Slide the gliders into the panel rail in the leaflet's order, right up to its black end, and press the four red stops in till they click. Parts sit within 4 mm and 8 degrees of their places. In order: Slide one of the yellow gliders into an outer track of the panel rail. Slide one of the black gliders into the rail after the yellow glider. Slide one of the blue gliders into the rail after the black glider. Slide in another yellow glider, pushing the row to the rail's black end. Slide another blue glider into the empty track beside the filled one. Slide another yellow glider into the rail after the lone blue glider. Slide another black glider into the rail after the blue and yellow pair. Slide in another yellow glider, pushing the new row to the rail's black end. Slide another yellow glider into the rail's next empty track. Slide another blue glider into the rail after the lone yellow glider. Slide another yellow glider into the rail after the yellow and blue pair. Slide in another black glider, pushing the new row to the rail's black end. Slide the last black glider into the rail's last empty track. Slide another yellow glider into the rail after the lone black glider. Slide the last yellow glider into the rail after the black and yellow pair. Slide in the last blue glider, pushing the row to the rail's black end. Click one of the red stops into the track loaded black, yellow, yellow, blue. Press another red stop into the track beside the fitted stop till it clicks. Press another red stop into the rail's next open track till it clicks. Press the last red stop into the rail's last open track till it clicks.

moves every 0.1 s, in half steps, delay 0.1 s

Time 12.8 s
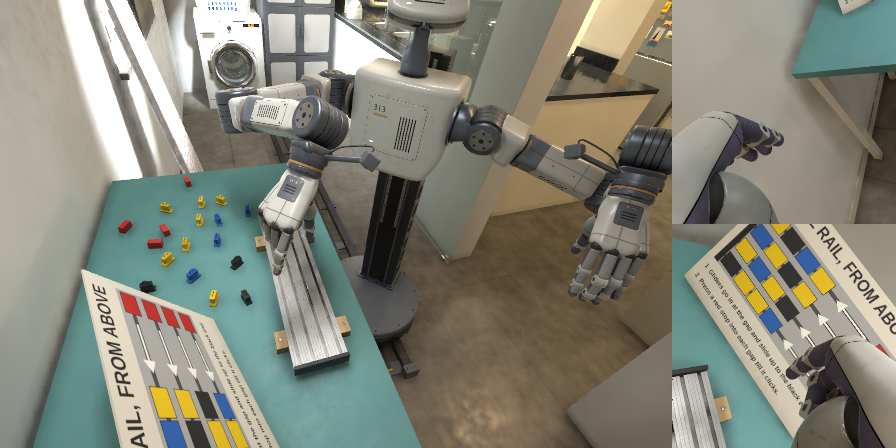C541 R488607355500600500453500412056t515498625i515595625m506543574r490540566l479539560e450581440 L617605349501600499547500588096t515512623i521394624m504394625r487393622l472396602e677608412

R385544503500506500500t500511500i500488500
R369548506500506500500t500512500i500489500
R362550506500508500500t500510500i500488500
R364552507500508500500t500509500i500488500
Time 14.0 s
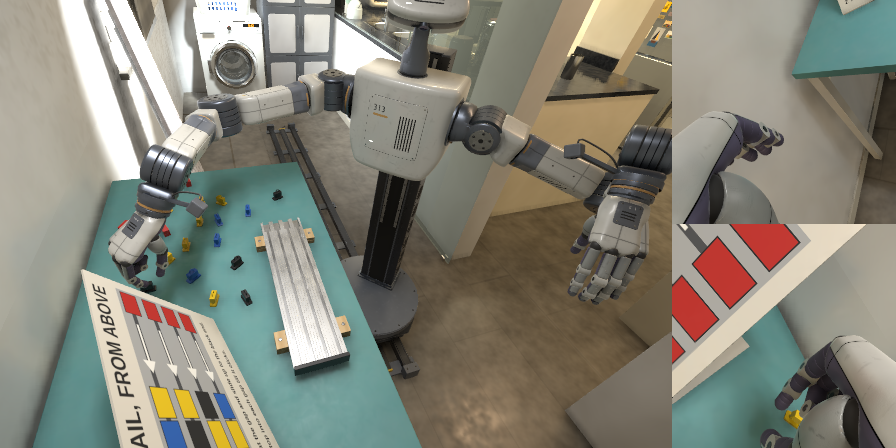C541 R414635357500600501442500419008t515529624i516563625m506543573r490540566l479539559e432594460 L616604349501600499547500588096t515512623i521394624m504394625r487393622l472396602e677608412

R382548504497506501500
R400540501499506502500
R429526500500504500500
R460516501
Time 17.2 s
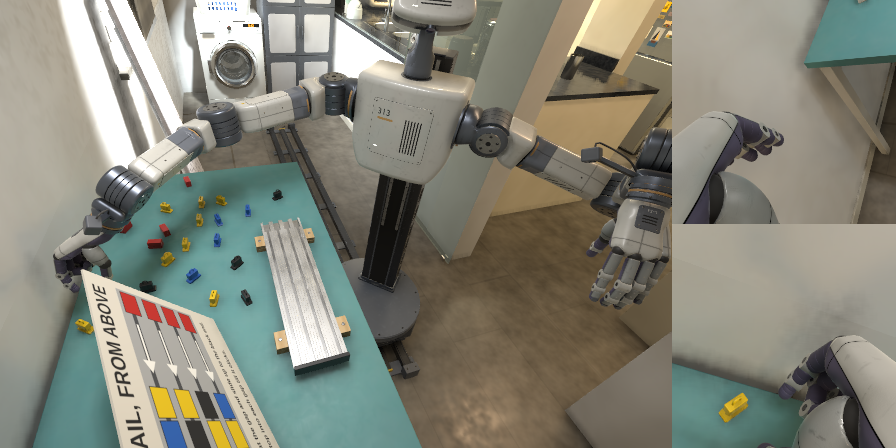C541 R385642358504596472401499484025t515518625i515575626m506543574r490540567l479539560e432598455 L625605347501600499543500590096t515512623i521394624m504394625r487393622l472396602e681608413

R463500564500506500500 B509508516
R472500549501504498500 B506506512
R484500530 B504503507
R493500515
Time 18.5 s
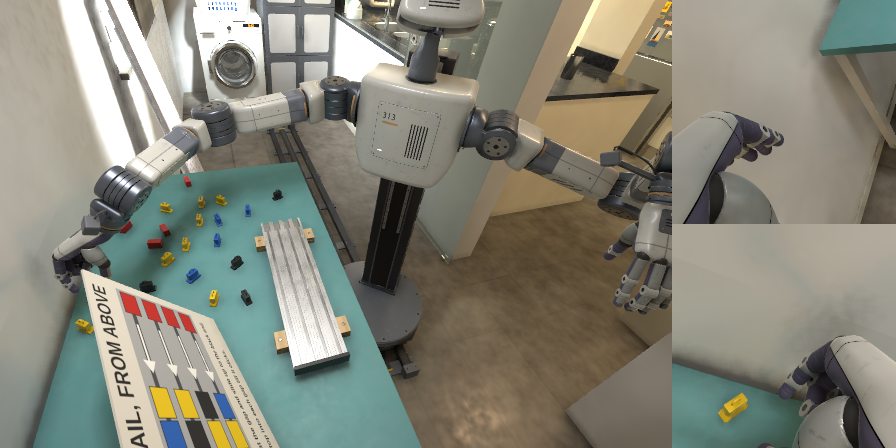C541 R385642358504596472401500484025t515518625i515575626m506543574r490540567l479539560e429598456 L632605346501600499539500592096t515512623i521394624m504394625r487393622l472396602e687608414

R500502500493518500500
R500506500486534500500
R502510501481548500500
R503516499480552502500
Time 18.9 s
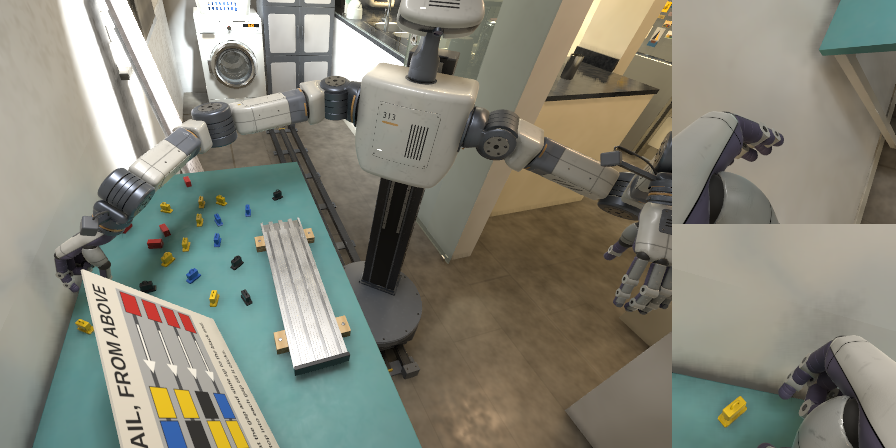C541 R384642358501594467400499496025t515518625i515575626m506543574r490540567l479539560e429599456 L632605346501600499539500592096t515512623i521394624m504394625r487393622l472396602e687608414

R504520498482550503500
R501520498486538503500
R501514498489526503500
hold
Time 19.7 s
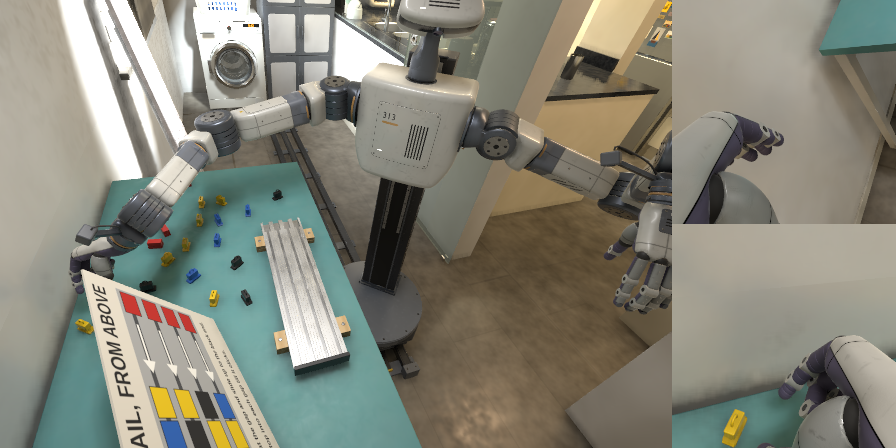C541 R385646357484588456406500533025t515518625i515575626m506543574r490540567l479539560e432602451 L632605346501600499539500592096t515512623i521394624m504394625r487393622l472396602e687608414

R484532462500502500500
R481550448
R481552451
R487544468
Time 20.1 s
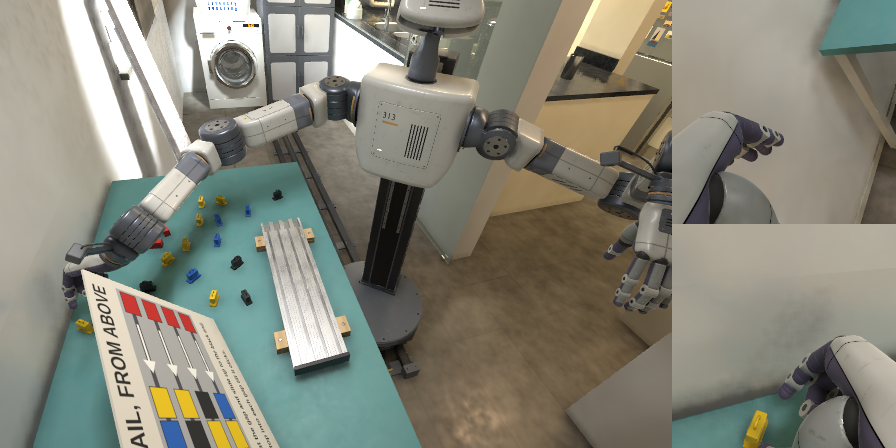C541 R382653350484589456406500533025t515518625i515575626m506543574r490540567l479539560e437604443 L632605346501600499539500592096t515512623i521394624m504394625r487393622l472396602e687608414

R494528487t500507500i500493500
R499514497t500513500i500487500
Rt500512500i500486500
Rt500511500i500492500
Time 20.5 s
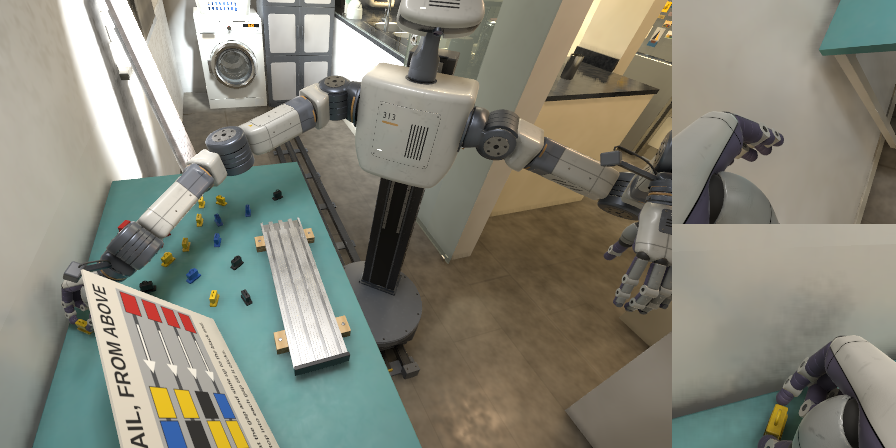C541 R381658347484588456406500534012t515527625i515566626m506543574r490540567l479539560e443606436 L632604346501600499539500592096t515512623i521394624m504394625r487393622l472396602e687608414

R500502500t500503499i500494498r500500499l500500499
Rt501509497i502488496m500500498r500500497l500500498
Rt501514495i503483494m500500497l501500497
Rt501517494i503484494m500500497r500500497
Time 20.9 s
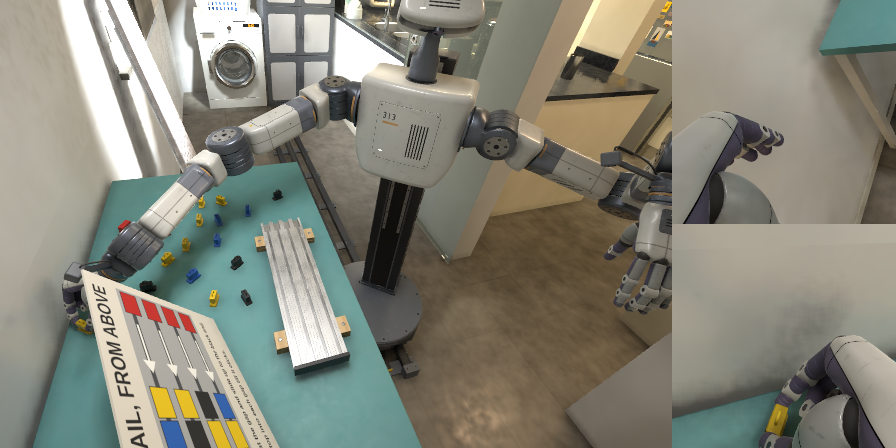C541 R381658347484588456406500534011t515527625i515563626m506543573r490540565l479539559e443606436 L632605346501600499539500592096t515512623i521394624m504394625r487393622l472396602e687608414

R500498500t501517495m500500497r500500497l501501497
R501484498i502485495m500500497r500500497
R502466501t501516496m500500497r500500497l500500498
R507442507500502500500m500500497r500500497l500500498
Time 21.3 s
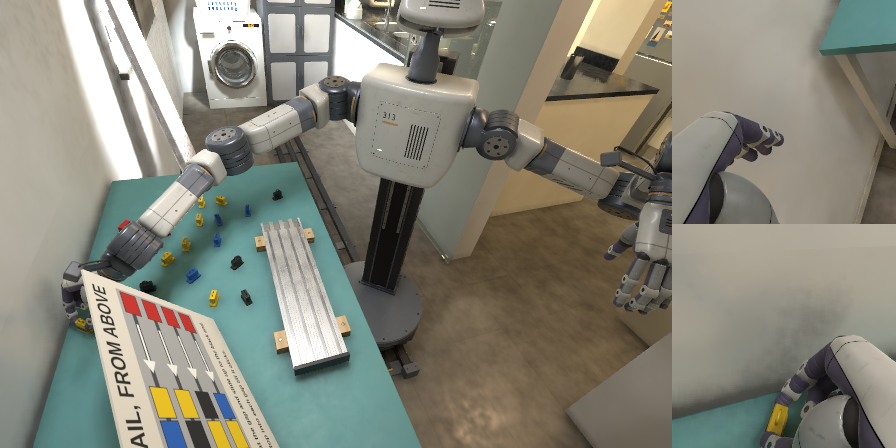C541 R381657347484588456406500534010t515528624i515563625m506543570r490540561l479540555e443606436 L632605346501600499539500592096t515512623i521394624m504394625r487393622l472396602e687608414

R515430517500504500500
R529436532500508500500m500500497r500501497l500501498
R540450546500512500500
R536474541500512500500t502516495m500500497l500501498
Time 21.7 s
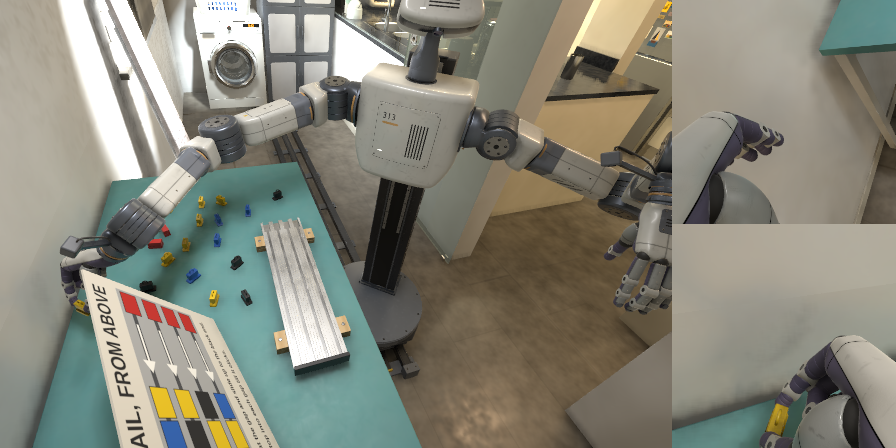C541 R385645351482588457407499537011t515528624i515563625m506544566r491541558l479540553e437601442 L632605346501600499539500592096t515512623i521394624m504394625r487393622l472396602e687608414

R524490526501508498500m500501498r499501499
R511500512501504498500
hold
Rm500501499r500502499l500501500
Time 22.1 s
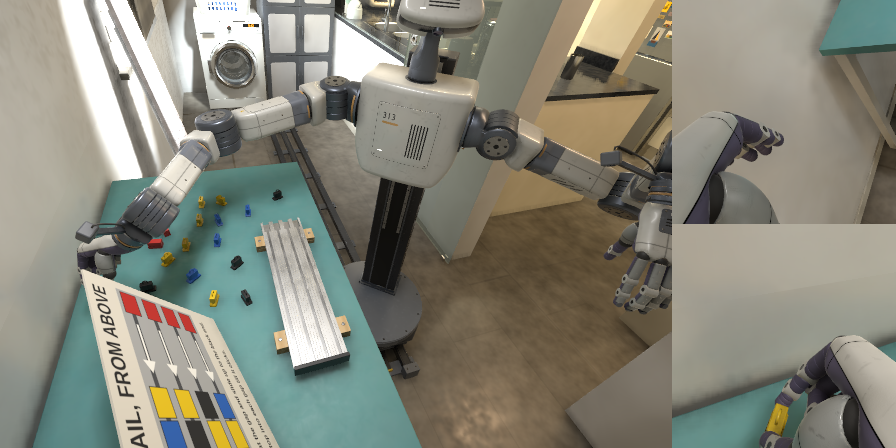C541 R389642356480588458409500542011t515528624i515563625m506544564r490541557l478541551e433600448 L632605346501600499539500592096t515512623i521394624m504394625r487393622l472396602e687608414

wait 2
B497498495
B489491481
B479482462
B472475448
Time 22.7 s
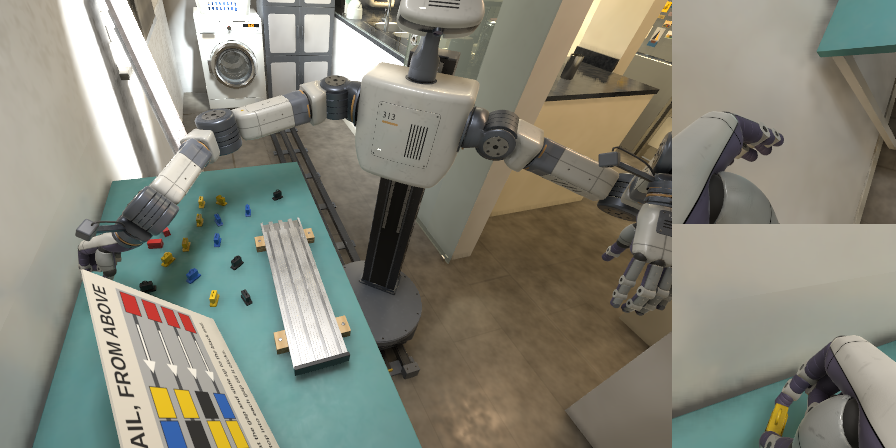C541 R387642360479589458410499543011t515528624i515563625m507545563r490543556l478542551e432600452 L630605345501600500540500591096t515512623i521394624m504394625r487393622l472396602e685608413

B471473446
B477476456
B487486474
hold
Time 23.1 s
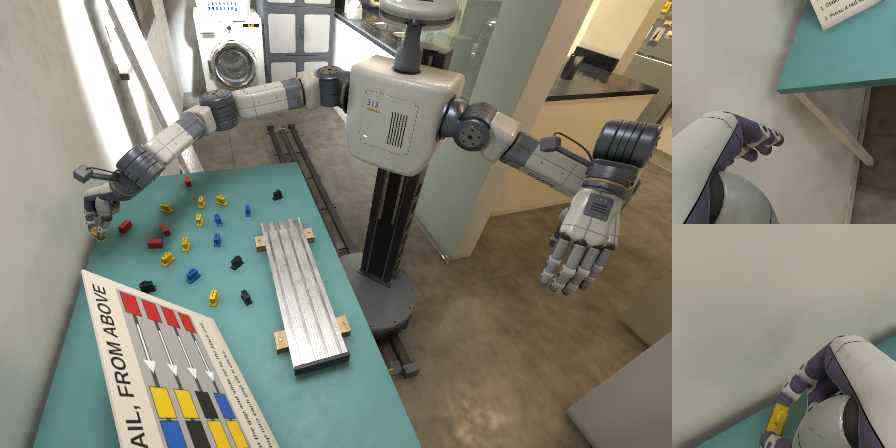C541 R365642403474588461417500556011t515528624i515563625m507545563r490543556l478542551e424600486 L603604354501600499553500585096t515512623i521394624m504394625r487393622l472396602e669608411

hold
hold
hold
hold
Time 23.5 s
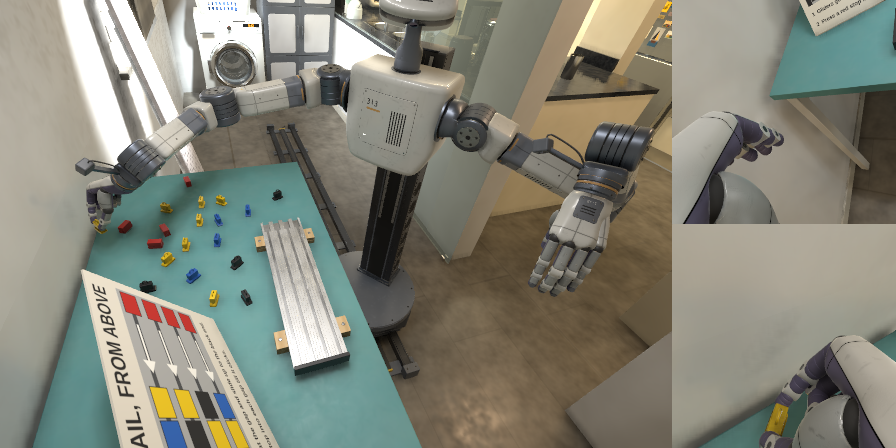C541 R364642405473588462418499557011t515528624i515563625m507545563r490543556l478542551e424600489 L602605353501600500554500584096t515512623i521394624m504394625r487393622l472396602e667608411

hold
hold
hold
hold
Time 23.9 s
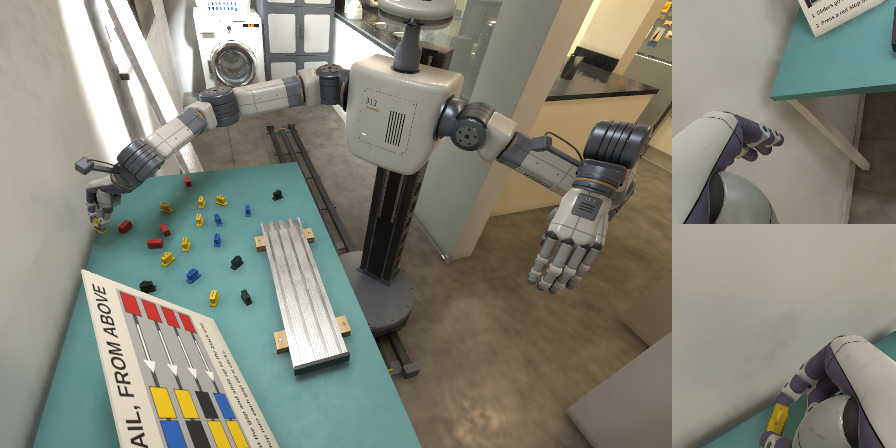C541 R364642406473588462418500557011t515528624i515563625m507545563r490543556l478542551e424600489 L602604354501600499554500584096t515512623i521394624m504394625r487393622l472396602e667608411

hold
R511500505500502500500
R528498508500506500500t501516496i503484495
R557500519500512500500
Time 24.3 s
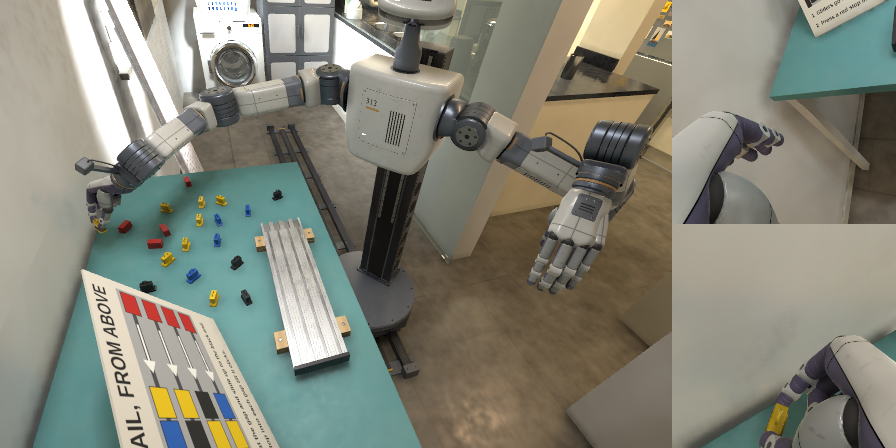C541 R364642407473588462418500557011t515528624i515563625m507545563r490543556l478542551e424600489 L602604354501600499554500584096t515512623i521394624m504394625r487393622l472396602e667608411

R584500529500516500500
R608502534500520500500
R620500537500522500500e493484515
R628500537501524498500e494458501
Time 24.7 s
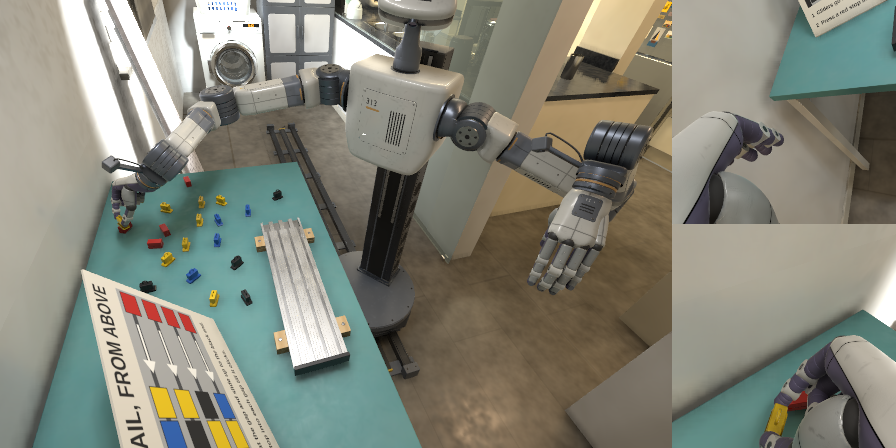C541 R379642411469588464424500565011t515528624i516563626m507545563r490543556l478542551e422601494 L602605354501600499554500584096t515512623i521394624m504394625r487393622l472396602e667608411

R627498539501524498500e496438491
R627498539501524498500e502438478
R625500538501524498500e507438469 Le500502500
R624502540501526498500e515438457
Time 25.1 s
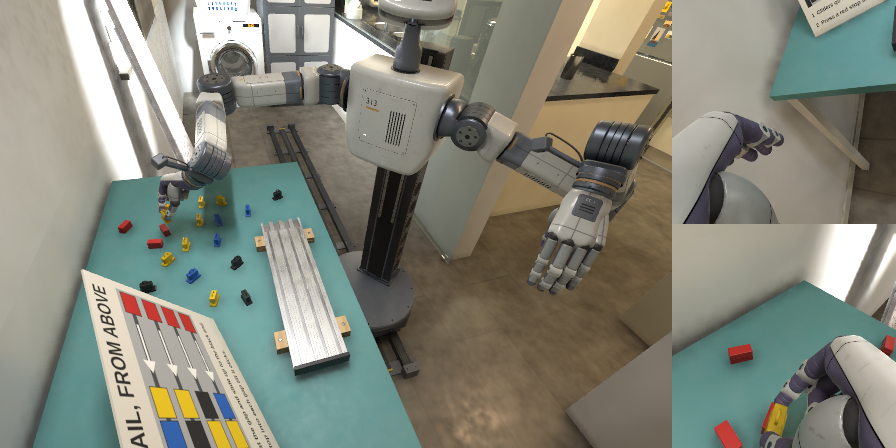C541 R403642419463588469435500576011t515528624i516563626m507545563r490543556l478542551e422592493 L602605353501600499554500584096t515512623i521394624m504394625r487393622l472396602e667608411

R622502538501526498500e520434453
R624500540501526498500e528432444
R626500541504524498500e535430440
R627496539504524498500e548424431
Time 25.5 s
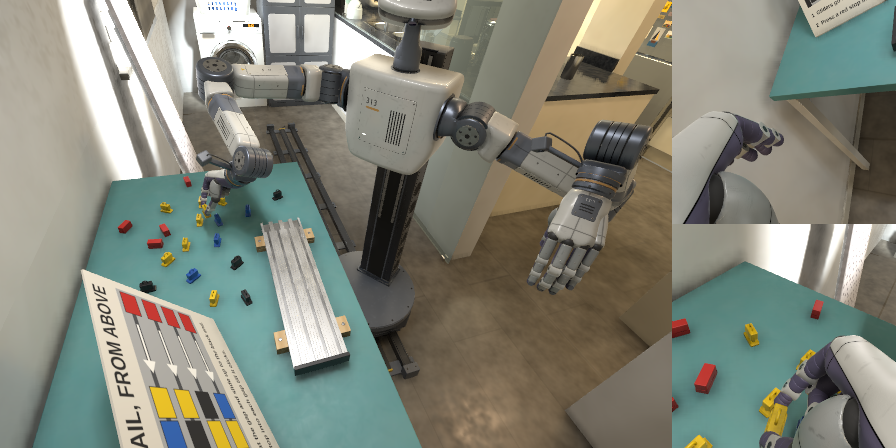C541 R427643427459588475449500586011t515528624i516563626m507545563r490543556l478542551e425580485 L602605354501600499554500584096t515512623i521394624m504394625r487393622l472396602e667608411

R624500540501524498500e559418428 L502500501
R610508536501524498500e561430432
R591520528501520498500e550464442
R566534520501514498500e533500455
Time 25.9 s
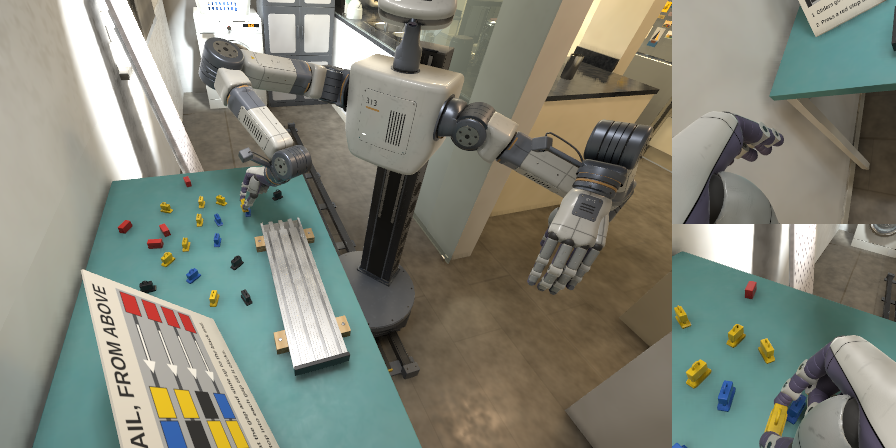C541 R450643435456588482462500593011t515528624i516563626m507545563r490543556l478542551e435566472 L602604354501600499554500584096t515512623i521394624m504394625r487393622l472396602e667608411

R541542514501510498500
R522540507
R511530502
R503516499
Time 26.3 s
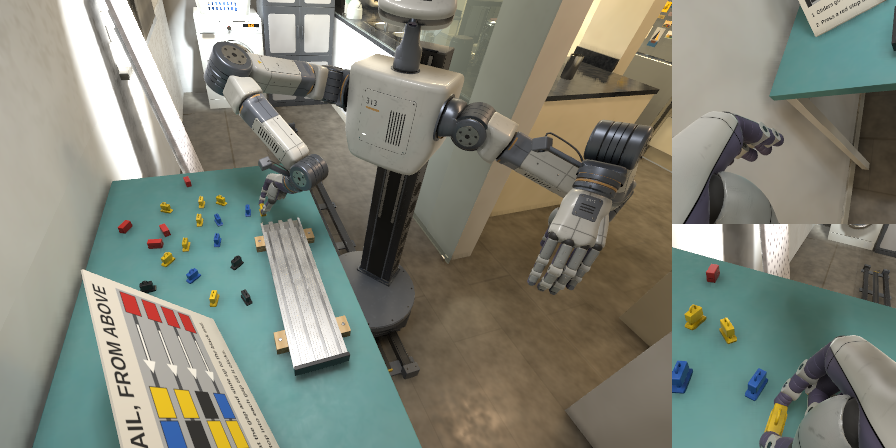C541 R460650438455588486469499595011t515528624i516563626m507545563r490543556l478542551e440568465 L602605354501600499554500584096t515512623i521394624m504394625r487393622l472396602e667608411

hold
hold
R500500500
hold
R503504492500502500500
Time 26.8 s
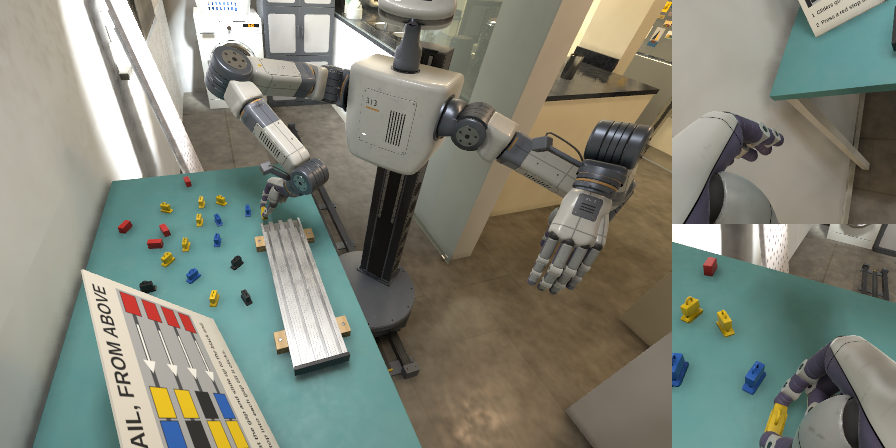C541 R460652438455588486469499595011t515528624i516563626m507545563r490543556l478542551e440569464 L602604354501600499554500584096t515512623i521394624m504394625r487393622l472396602e667608411

R505510477500504500500t503516495
R508514465500506500500
R511512464
R512510465
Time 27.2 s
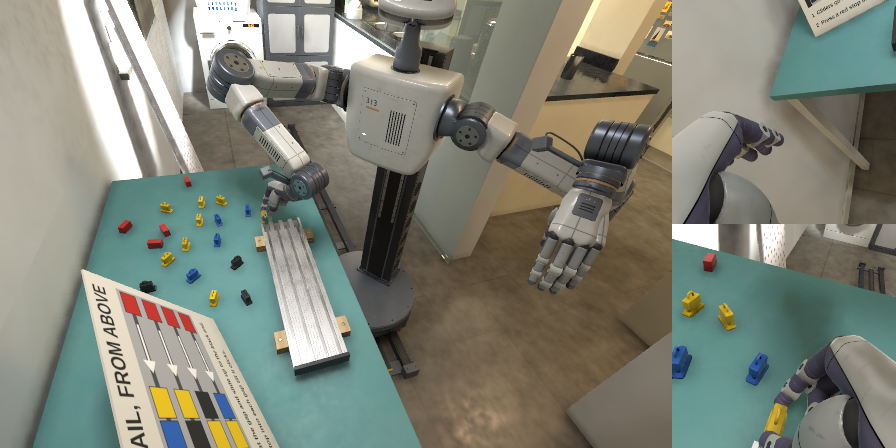C541 R461654433455588488472499596011t516528624i516563626m507545563r490543556l478542551e443571460 L602604354501600499554500584096t515512623i521394624m504394625r487393622l472396602e667608411

R513512464 L500500500
R514512459
R514510455
R514506452
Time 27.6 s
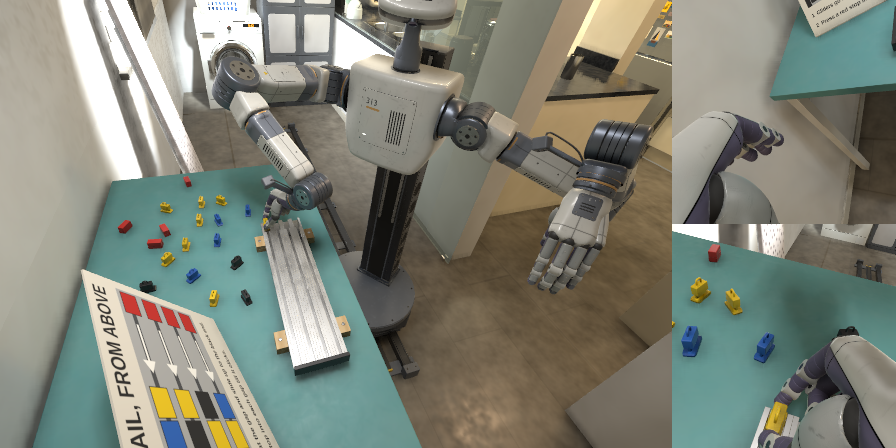C541 R464655427454588488472499596011t517528624i516564626m507545563r490543556l478542551e446573456 L602604354501600499554500584096t515512623i521394624m504394625r487393622l472396602e667608411

R512500454t499515496
R509498463t500508498i501492498
R505498477t501500500i501500500
Rt501498500i500502500
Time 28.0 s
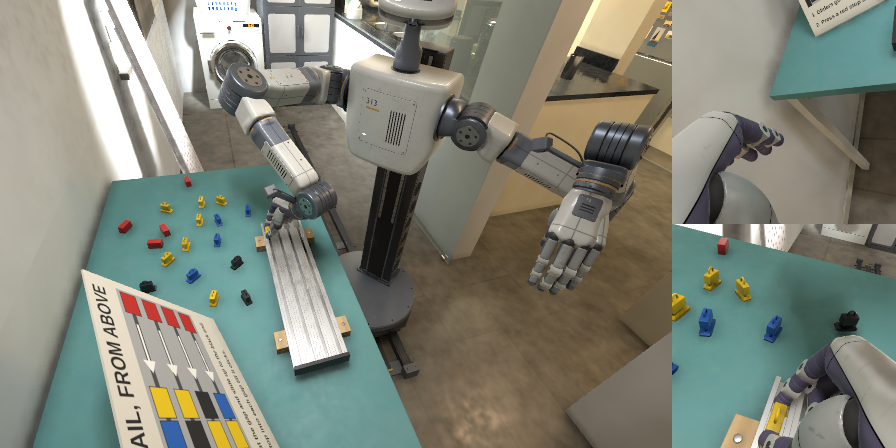C541 R466655419455588488472499596011t516528624i516564626m507545563r490543556l478542551e451575452 L602605353501600499554500584096t515512623i521394624m504394625r487393622l472396602e667608411

R499500497t501496500i500504500
Rt500490500i500511500m500499503r500499502l500499501
Rt499491500i499510499m500499506r500497503l501498505
Rt498495500i499505499m500500506r500499505l500499503
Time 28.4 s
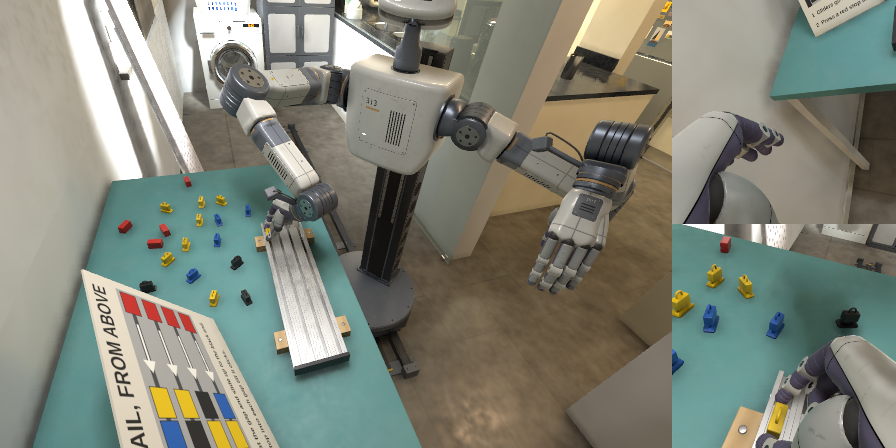C541 R466655418455588488472499596019t517523624i516570626m507545564r490543556l478542551e451575451 L602605354501600499554500584096t515512623i521394624m504394625r487393622l472396602e667608411

R502498501t499507500i499495500m500499508r500499508l501498507
R500490500t499507500i499496500
R501480503i500496500
R500468514500496496500t500501500
